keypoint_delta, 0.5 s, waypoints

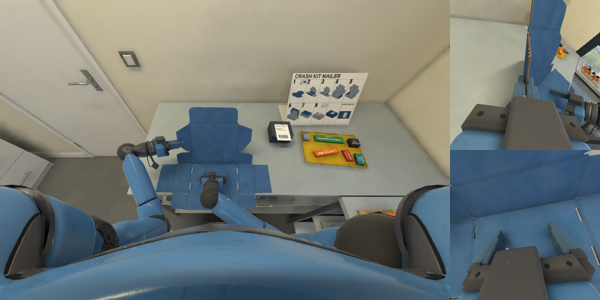R -56 725 305, 1 70 72, 100 1 -1, 94. L -211 602 415, 82 36 45, 56 -32 -77, 6. Base. Head 0 58. Camera 746, 0 85 53, 100 0 0

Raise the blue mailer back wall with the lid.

R502512495499497503499496505 L497497480498498504503495497 B500500500
